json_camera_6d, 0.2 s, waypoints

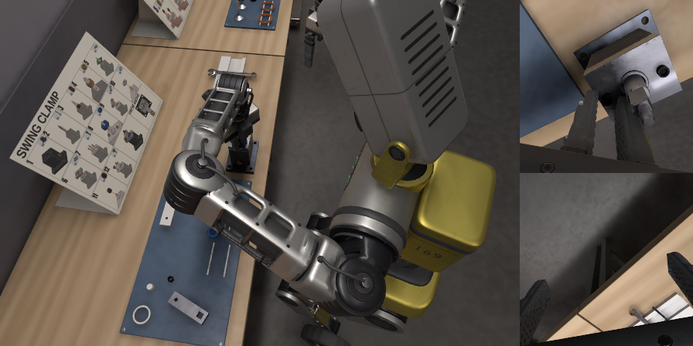R 167 -332 954, 2 50 86, -65 66 -37, 110. L -55 -81 958, 2 50 87, 76 -57 31, 17. Base. Camera 898, -2 -50 -87
{"right": {"position": [0.167, -0.332, 0.954], "rotation": [0.758, 0.554, -0.344, -0.651, 0.664, -0.367], "gripper": 0.110}, "left": {"position": [-0.055, -0.081, 0.958], "rotation": [-0.645, -0.654, 0.396, 0.764, -0.568, 0.307], "gripper": 0.017}, "base": [0.000, 0.000, 0.000]}

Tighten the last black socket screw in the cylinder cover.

{"right": {"position": [0.167, -0.332, 0.954], "rotation": [0.758, 0.554, -0.344, -0.651, 0.664, -0.367], "gripper": 0.110}, "left": {"position": [-0.058, -0.080, 0.957], "rotation": [-0.205, -0.845, 0.494, 0.978, -0.189, 0.082], "gripper": 0.005}, "base": [0.000, 0.000, 0.000]}
